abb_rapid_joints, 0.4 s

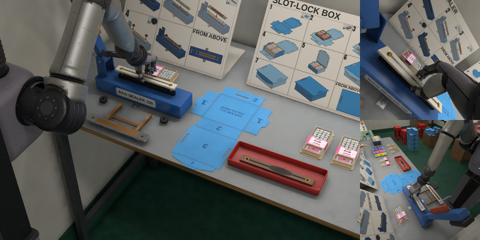R joints 134 -7 7 107 34 12 -25, 542 -78 92, 0 1 -100, 100 -2 0, 18, tips 11 24 104, 19 55 105, 6 55 105, -8 36 47. Torso joints 771. Camera -685 -938 1239, 64 39 -67, 49 -87 -3
MoveAbsJ [134.0,-7.2,7.4,106.5,34.5,11.5,-24.6], vmax, fine, tool0;
g_MoveTo 18.1;
Set_thumb [11.2,24.1,103.8];
Set_index [19.4,54.6,105.2];
Set_middle [5.6,55.1,105.1];
Set_ring [-8.3,35.8,47.1];
Set_torso [771.4];

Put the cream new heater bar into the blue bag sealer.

MoveAbsJ [132.9,-6.4,7.8,106.3,33.5,12.4,-24.8], vmax, fine, tool0;
g_MoveTo 3.3;
Set_thumb [14.4,49.9,93.0];
Set_index [17.9,40.3,100.3];
Set_middle [4.3,42.2,99.2];
Set_ring [-8.3,35.9,47.0];
